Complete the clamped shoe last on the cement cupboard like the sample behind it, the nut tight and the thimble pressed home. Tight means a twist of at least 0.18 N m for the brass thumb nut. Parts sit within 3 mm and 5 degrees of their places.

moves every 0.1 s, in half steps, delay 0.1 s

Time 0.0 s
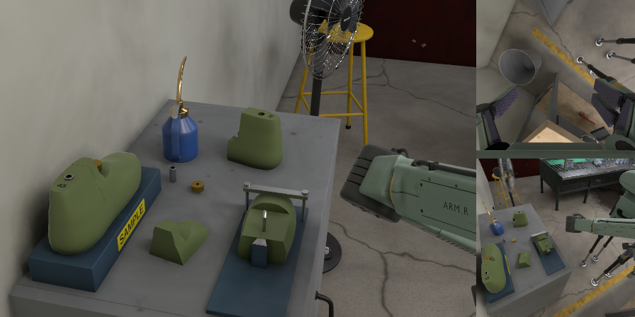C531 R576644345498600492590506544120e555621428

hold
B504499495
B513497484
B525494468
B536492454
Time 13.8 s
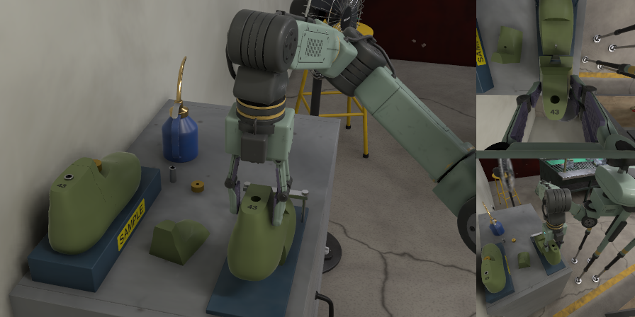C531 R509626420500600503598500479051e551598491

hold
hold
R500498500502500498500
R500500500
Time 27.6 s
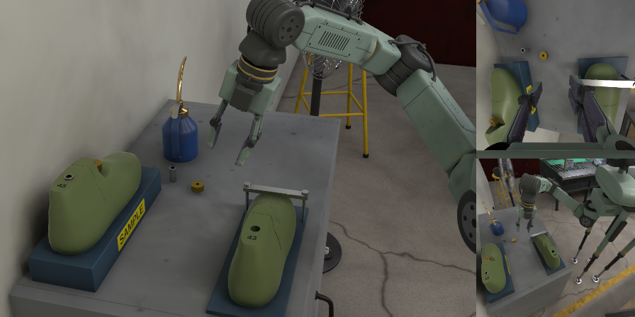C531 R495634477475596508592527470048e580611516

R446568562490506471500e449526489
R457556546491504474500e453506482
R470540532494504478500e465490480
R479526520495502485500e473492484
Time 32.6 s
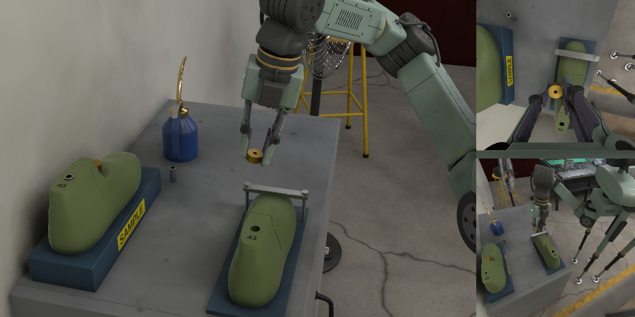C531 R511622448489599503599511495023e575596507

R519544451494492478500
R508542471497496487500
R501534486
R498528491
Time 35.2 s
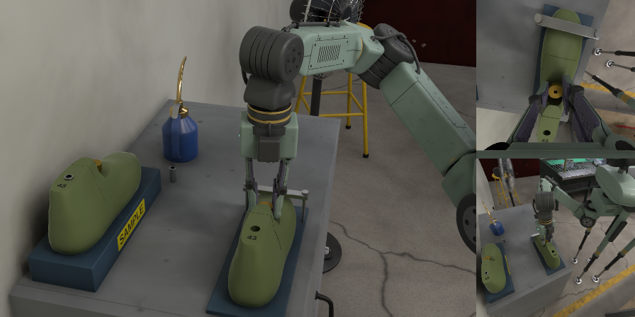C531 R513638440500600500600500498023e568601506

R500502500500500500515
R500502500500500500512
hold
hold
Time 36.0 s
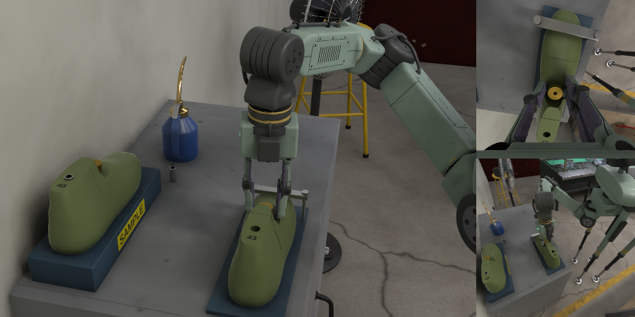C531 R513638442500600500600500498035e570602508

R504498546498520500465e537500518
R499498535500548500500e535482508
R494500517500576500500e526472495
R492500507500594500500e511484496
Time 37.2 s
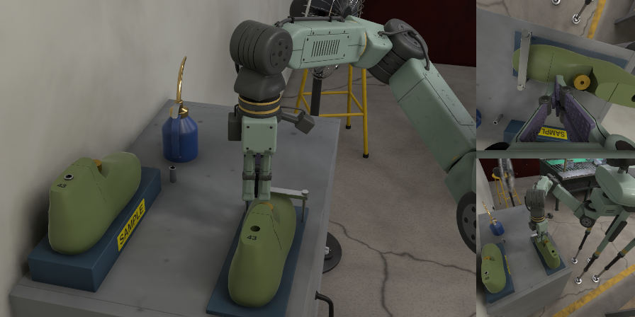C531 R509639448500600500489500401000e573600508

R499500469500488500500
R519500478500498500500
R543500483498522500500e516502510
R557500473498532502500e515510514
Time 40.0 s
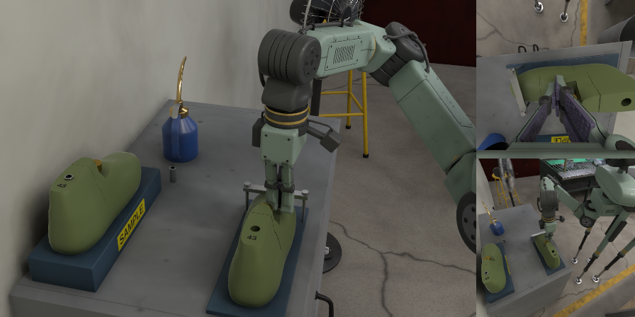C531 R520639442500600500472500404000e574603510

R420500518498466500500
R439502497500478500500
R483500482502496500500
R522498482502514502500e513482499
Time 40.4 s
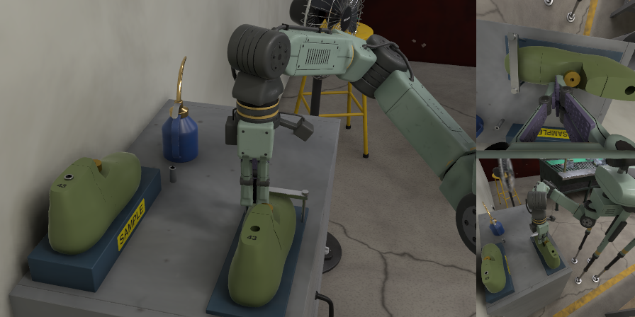C531 R508639444501600500491500400000e566607508

R545498481500530502500e533476507
R555498475498536502500e537476508
R551498472498532500500e532480505
R537498492498506500500e523498509
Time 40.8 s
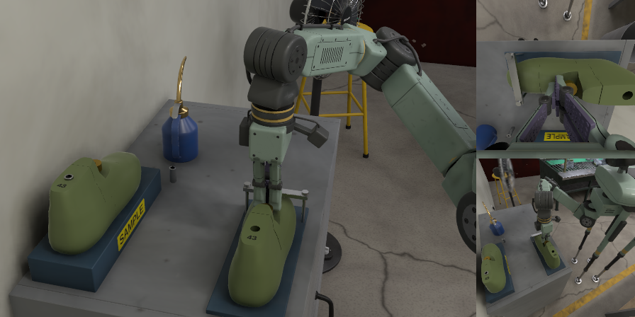C531 R516639443499600501473501404000e571603509

R510498508496476499500e507520514
R461498520496466499500
R422502520498466500500
R439502499500478500500
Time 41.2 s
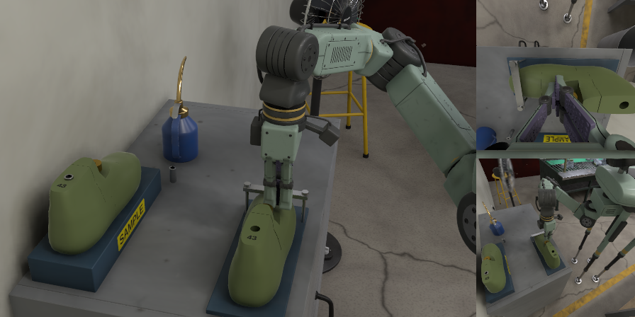C531 R514639445500600499486499401000e568607509

R480500481502496500500
R520498482502516500500
R545498481500530502500
R555498475500536502500
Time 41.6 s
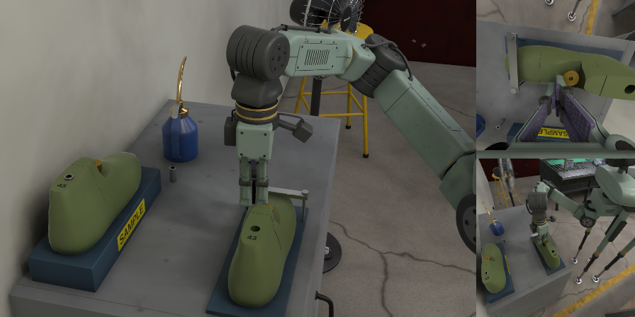C531 R511639444500600501483501401000e569605509

R553498475498532500500e534476505
R537498492496506499500e527494510
R510498512498478502500e514512513
R461500520498466500500e486512499
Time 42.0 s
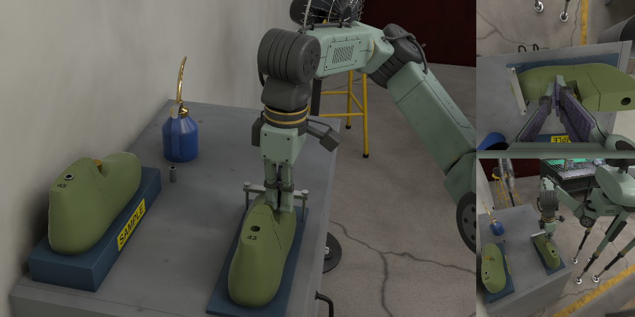C531 R520639443500600500473500404000e574604511

R422504520498468498500e458512485
R441504510500480498500
R479502504
R500500502502498502500
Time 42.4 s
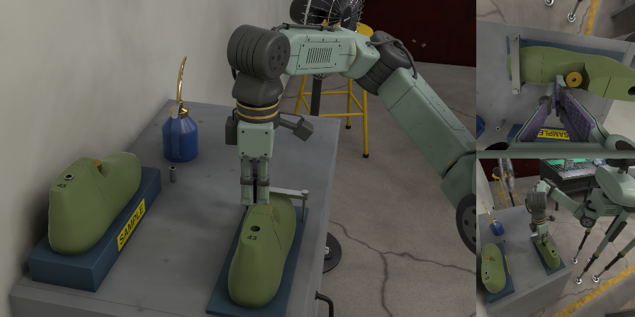C531 R508639446501600500491500400000e568605508

R502500500
hold
R500500498
R499500487
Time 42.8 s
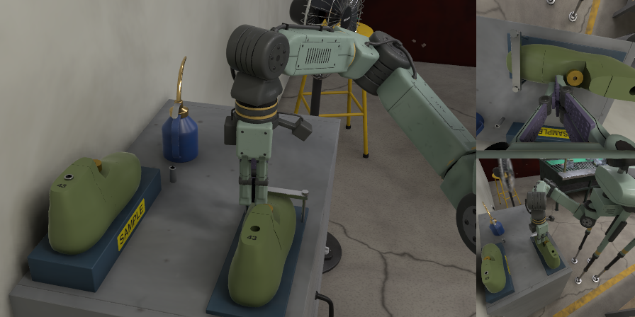C531 R509639446500600500492500400000e568605508

R501498478500504500500
R521498480500516500500
R543498483498528502500
R556498475498536500500
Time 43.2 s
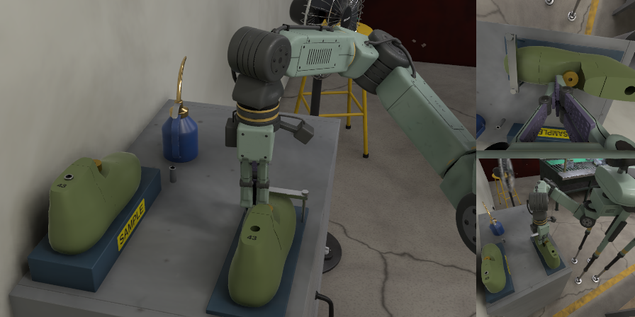C531 R510639444500600501486501401000e568604508

R550498476498532500500
R535496491496504499500
R510496512496476499500e509516514
R458498522498464500500e477522501
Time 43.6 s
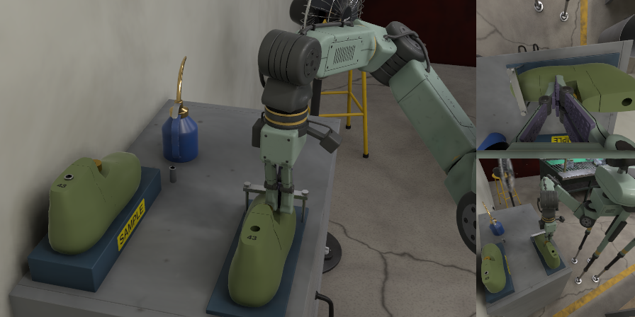C531 R520639443500600501472501404000e575603510

R420502518498466500500e448522485
R439502497500480498500
R480500481500496500500
R520500482502514502500
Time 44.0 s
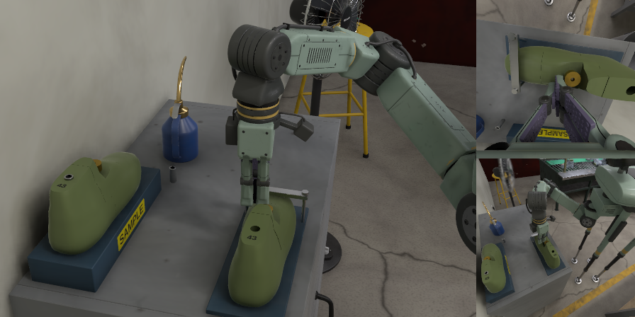C531 R509639445501600500491500400000e567605508

R545500481500528502500
R555500475498536502500
R553500473498532500500
R535500491498504500500
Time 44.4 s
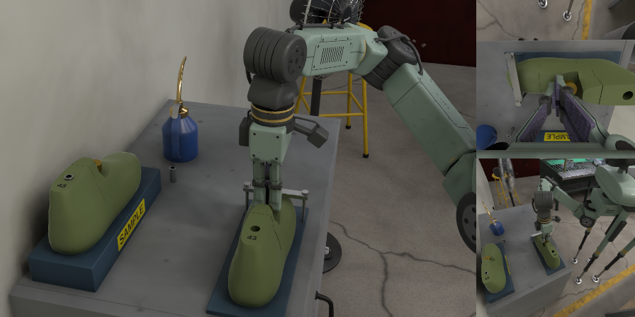C531 R517639443500600501470501405000e573601509

R508500510496476499500
R460500522496466499500e477524501
R422500520498468500500
R439500499500480500500
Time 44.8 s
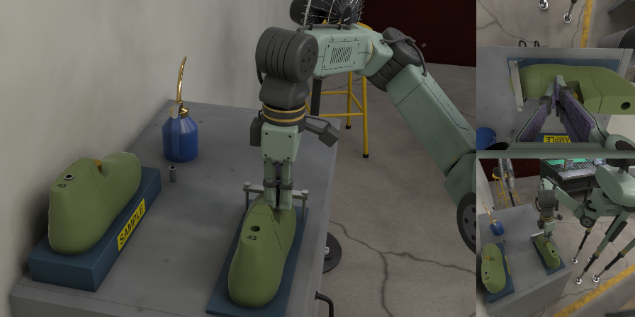C531 R514639445500600499486499401000e569606509

R482500480
R520498482502514500500
R543498481500530502500
R554498477500536502500
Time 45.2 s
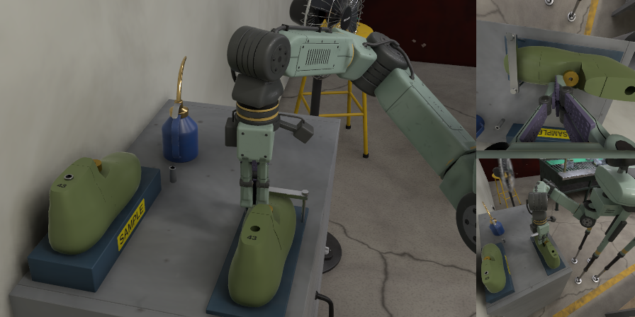C531 R511639444500600501484501401000e569604509

R553498473498532502500
R541498490497504497500
R527498506497476495500e512516513
R487496514497462493500e481522502
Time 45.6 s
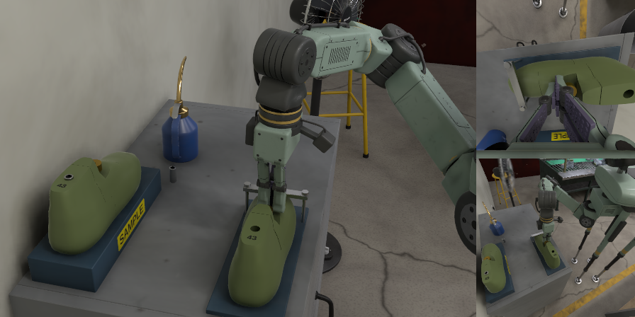C531 R516639443497600501471500404000e573603510

R447496517499460494500
R443500508500462498500
R471504494500466498500
R494500478500480500500
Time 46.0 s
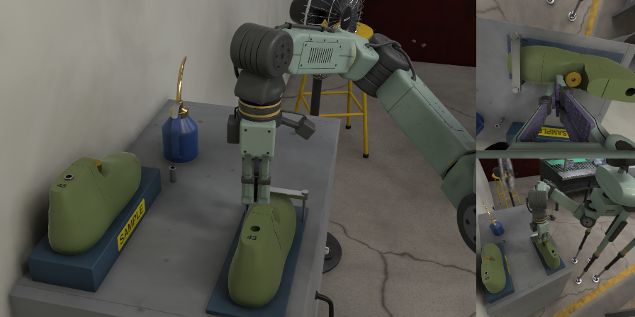C531 R509639446500600500496500400000e567607508

R504500470500496500500
R509500479500514500500
R514500485498528500500
R517500485498536500500e520480502
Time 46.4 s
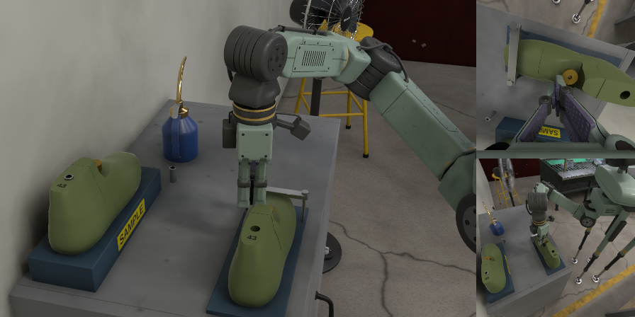C531 R508639444500600501498501400000e565606507

R522502484498538500500e522478501
R525502481496538499500e520482502
R525502479494536499500e518484502
R528500475495536497500
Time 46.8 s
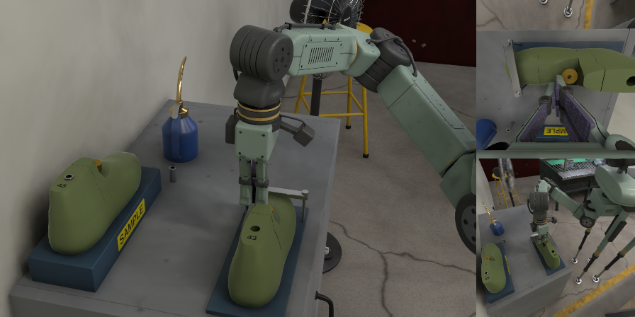C531 R509639445499600502473501404000e568603507

R529500471495534497500
R527500471495520497500
hold
hold
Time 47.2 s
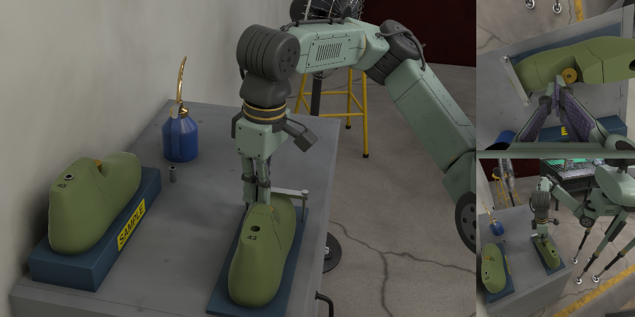C531 R511639445497600503451501413000e572599507

R528500484
R531498497
R531486497
R526470495497496495536
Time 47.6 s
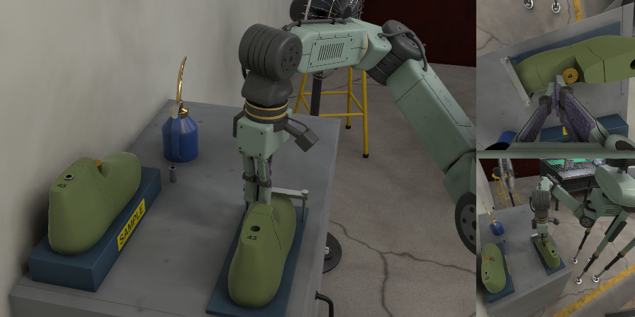C531 R511639446497600502451500413000e574600508

R498460510500502502500
R483458521500502508500
R469452540504504519500e524486501
R452450559508506528500e532488505
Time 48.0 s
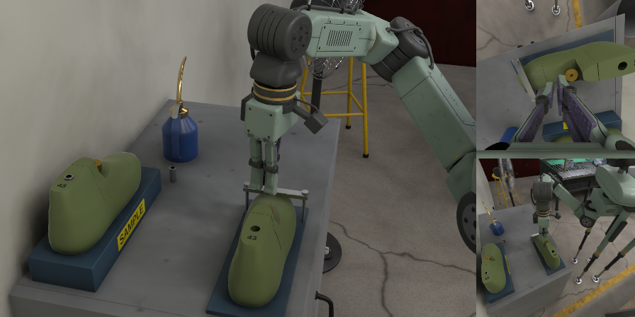C531 R512629449493600501451498413014e578597509

R442460571508506530500e528498510
R432474579508506530500e523508515
R426498586507508524500e513518515
R426522586505510515500e501526515
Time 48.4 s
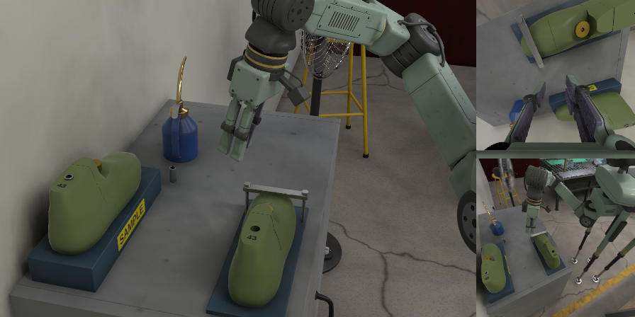C531 R499622465472596508448491415036e582599511

R425544584506510510500e487530512
R425556580507508504500e478530508
R431560573508508500500e467524499
R437560566509508496500e462520494
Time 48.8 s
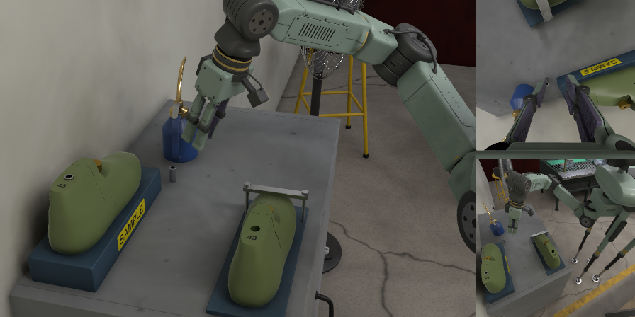C531 R482631483469594513442492419036e577605512

R450550551509508496500e467516493
R463540539507506497500e475514495
R474528525504504499500
R484518517
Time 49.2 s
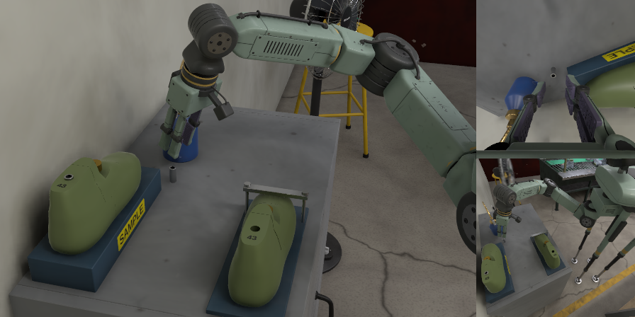C531 R472641494473594520438499421036e571608511

R490512510502500500500
R495506505502500500500
R497502503
R500502502
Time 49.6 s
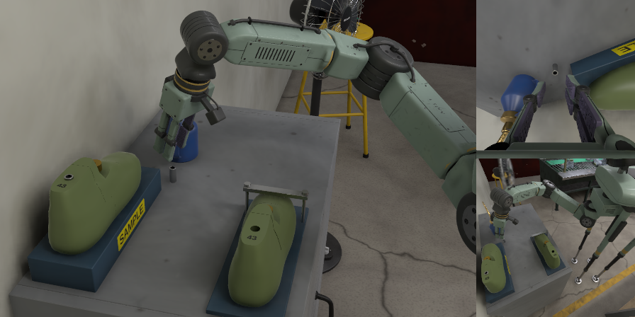C531 R470644496473594521438500422036e570609511

hold
hold
hold
R500520500
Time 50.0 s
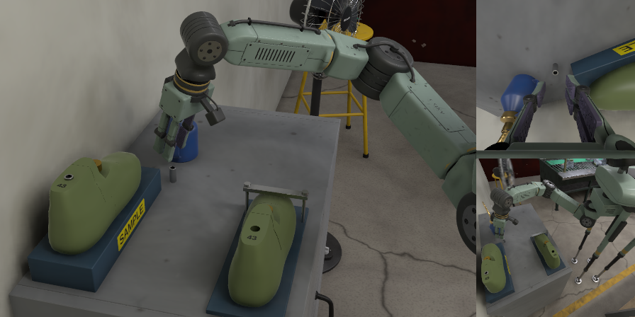C531 R470644496473594521438500422036e570609511

R500540500
R500550502
R500548502500500500487e503512507
R500534500e501508504
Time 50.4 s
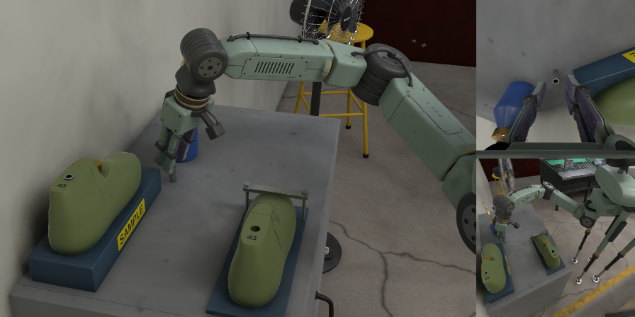C531 R470654496473594521438500422035e570613513

R500518498
hold
R500502500
R500500500500500500477
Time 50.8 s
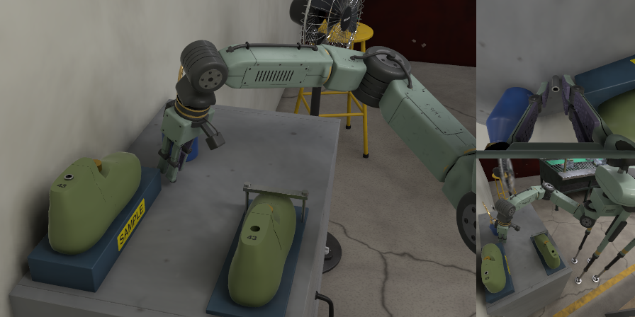C531 R470656496473594521438500422023e571614514

hold
hold
hold
hold
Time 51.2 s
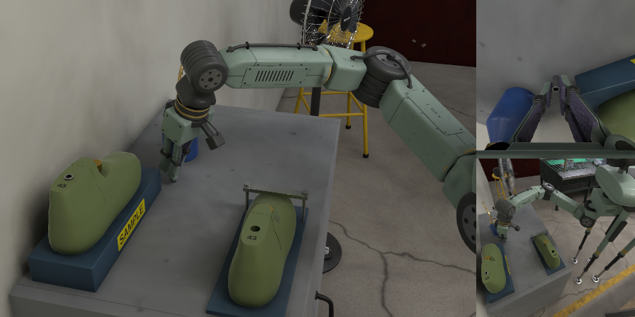C531 R470656496473594521438500422012e571614514

hold
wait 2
R500482500
R500464500
R500448500
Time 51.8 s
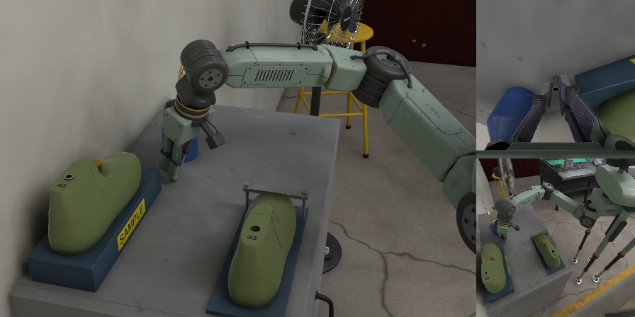C531 R470654496473594521438500422012e570613513

R500442500
R500454500e497474487
R500474500
R500490500
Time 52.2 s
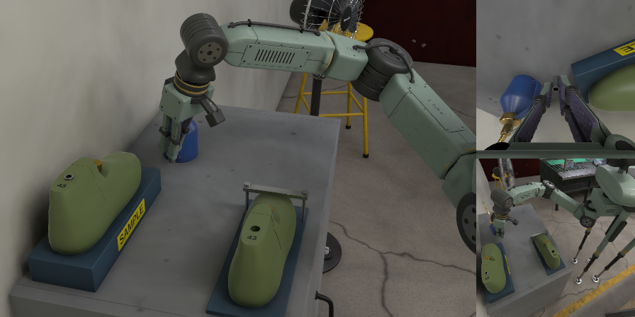C531 R470643496473594521438500422012e570608511

hold
hold
R506490489500496500500
R514478474498492502500
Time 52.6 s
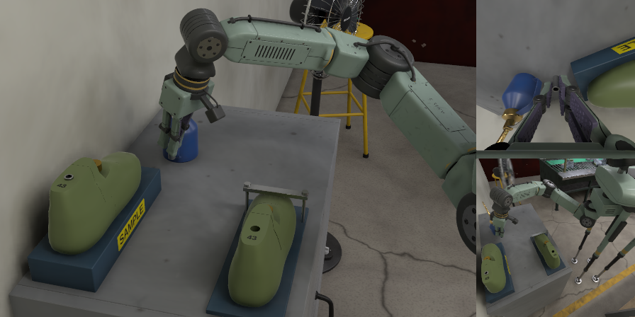C531 R471642495473594521439500421012e570608511

R527460453495484505500
R537448432495478505500e526482504
R542442419497474503500e521476498
R546444412500470502500e511476494
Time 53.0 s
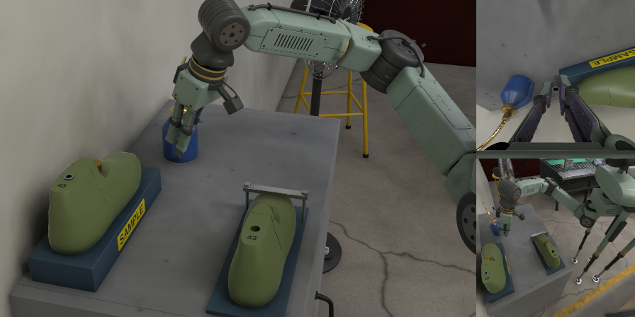C531 R477633484467593515449496414012e574606511

R547450406500470498500e504476491
R547458404501470496500e495476485
R549470398501470496500e491480484
R549480398501470496500e485486484
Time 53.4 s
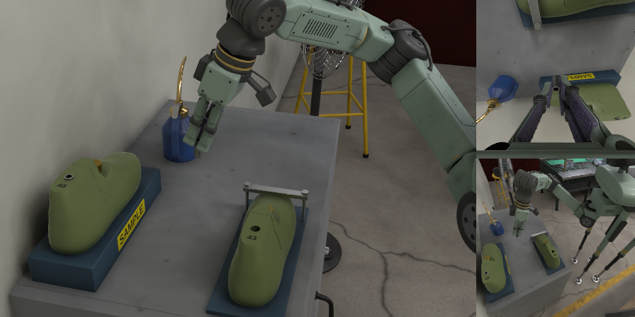C531 R489622460465593507473497404012e575599509

R549488398503470497500e483488484
R551492394503468497500e480486481
R553494395500468498500e467498481
R551496398500468498500e449516481
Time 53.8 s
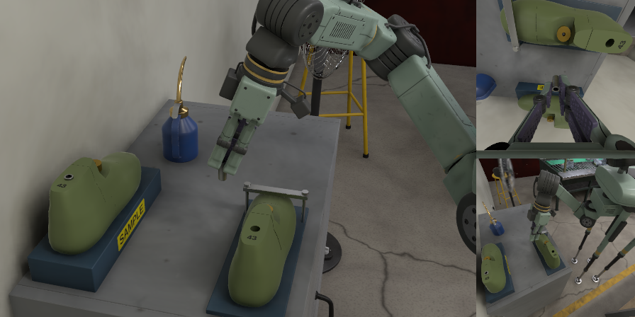C531 R501619437465594501496499400012e570597505

R543502413500474498500e452512477
R534504426500478498500e466498476
R526504444500484500500
R518508465500490500500
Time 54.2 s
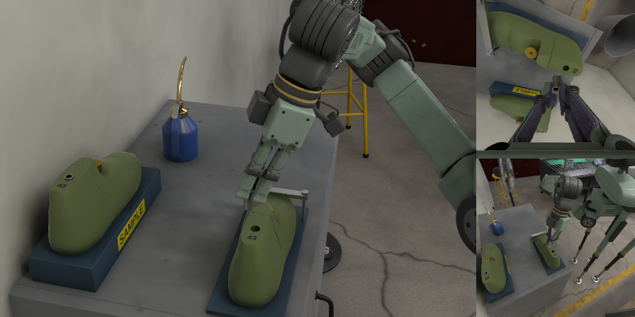C531 R509620421466594496513501401012e562598500

R510516482500494500500
R504520491
R503516497498498500500
R500512500
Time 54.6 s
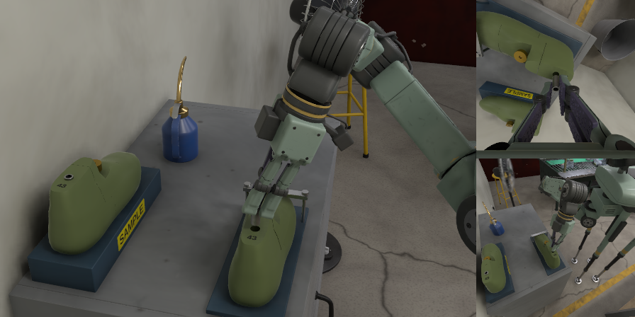C531 R510624418466594495516500401012e561599500

hold
hold
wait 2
R500502502
R500508502
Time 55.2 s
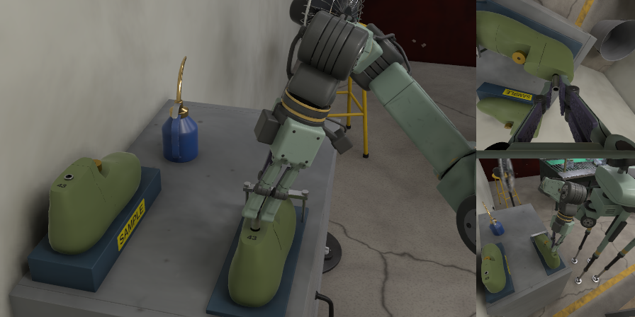C531 R510624419466594494516500401012e561600500

R500512500
hold
R500502500
hold
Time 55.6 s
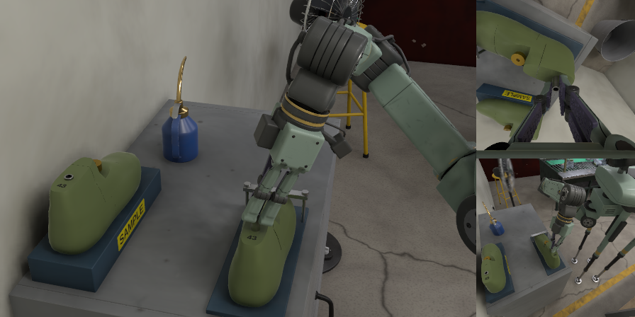C531 R510626419466594495516500401012e561600501

hold
R502508500
R502516500500500502500
R500514500
R500508500
R500504500
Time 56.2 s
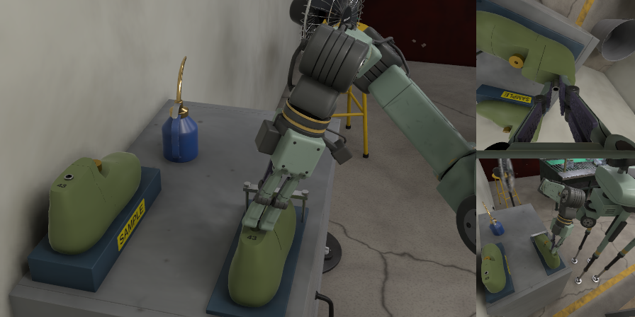C531 R510629419465594494516500401012e561602502

hold
hold
R500500500500500500514
R500500500500500500513
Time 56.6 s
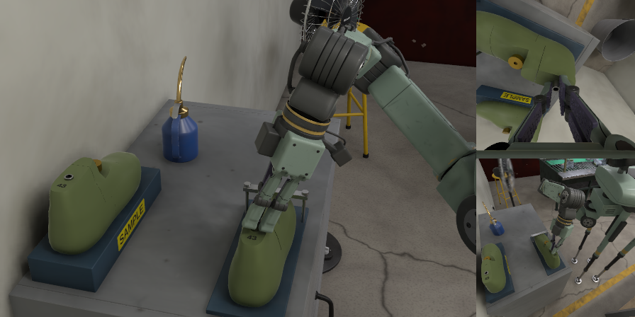C531 R510629419465594494516500401012e561602502

hold
hold
R500498500501500496500
R498494500503500484500
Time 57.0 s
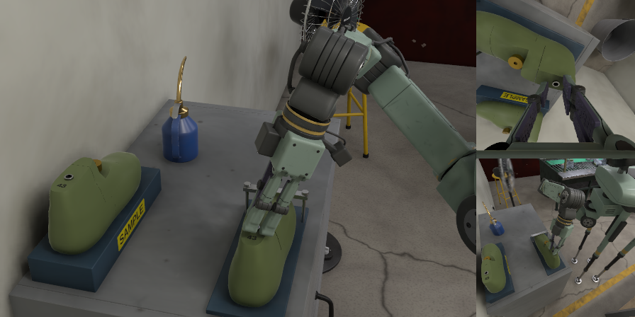C531 R510629419466594494516500401026e561602502

R496490499504500470474
R494488499506500462500
R494488499506500462500
R496496499504500470500
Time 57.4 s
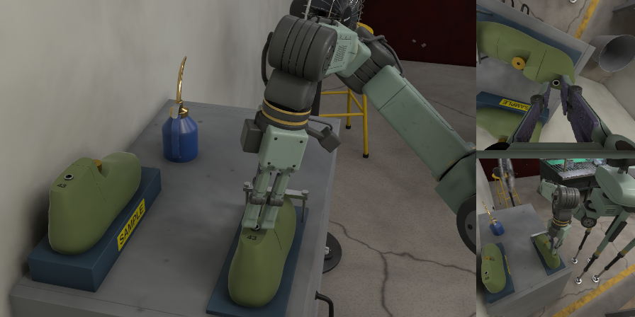C531 R509627419488599498516500401011e554599494

R498506500504500482500e485494483
R498516500
R500522500500500498500
R500522500
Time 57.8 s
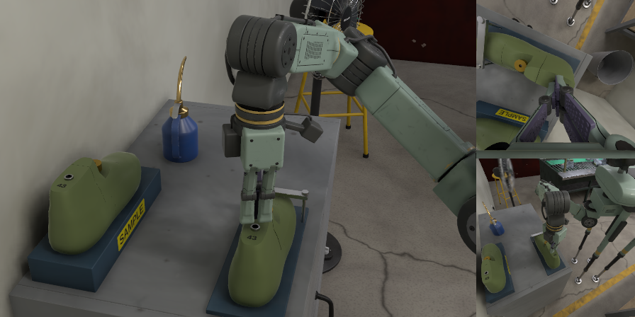C531 R509629418500600500516500401000e551599492

R500520500
R500520500
R500524500
R500526500
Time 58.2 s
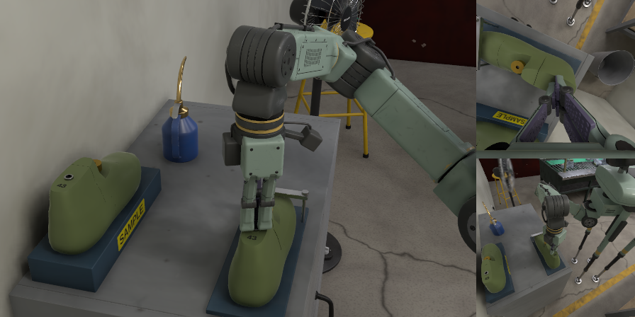C531 R509631419499600500516500401000e551600492

hold
hold
R500510500
R500490500500500500540
R504458501499500504540e513476495
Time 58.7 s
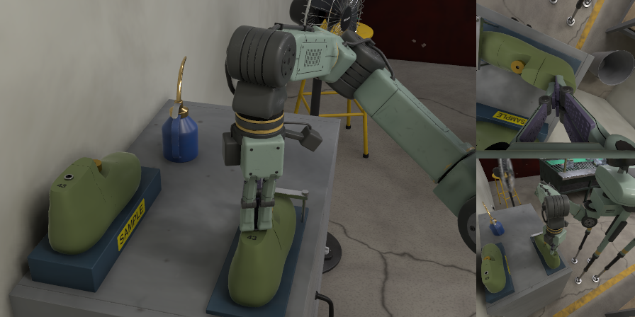C531 R509630418499600500516500401000e551600492

R512430503497500512540
R529426506497500524540
R543438511495500534540
R551460511495500532539
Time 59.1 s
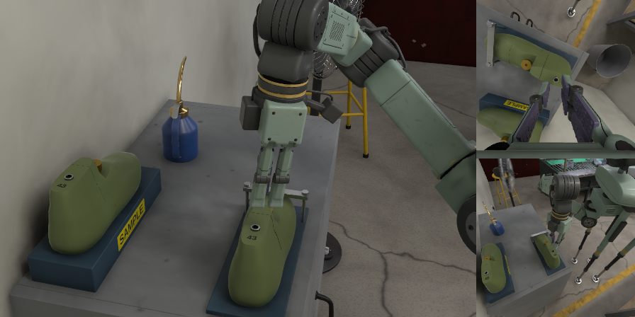C531 R515615420483598497516500401030e560594495

R552482507495500523500
R542494505497500514500
R530498504498500508500
R518498502499500504500
